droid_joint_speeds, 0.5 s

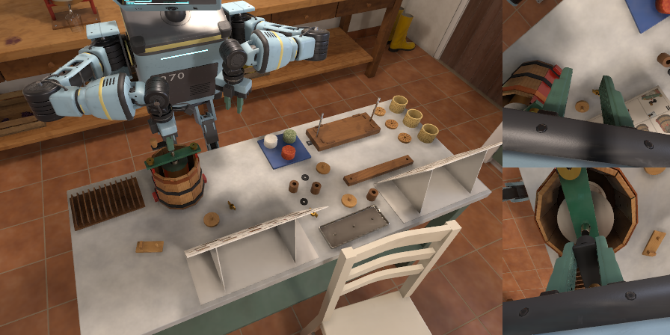R joints 122 38 -90 115 101 -93 161, 419 -143 262, 0 0 -100, 100 10 0, 24. L joints 123 33 -82 121 -73 97 -138, 366 105 301, 0 0 -100, 73 68 0, 33. Torso joints 456. Base. Camera 1226 -202 1094, -58 26 -78, 37 93 3

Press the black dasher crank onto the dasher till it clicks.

[-0.05, 0.00, -0.03, 0.02, -0.07, 0.04, 0.02, 1.00, 0.00, 0.00, 0.00, 0.00, 0.00, 0.00, 0.00, 0.70, 0.000, 0.000, 0.000, 0.000]
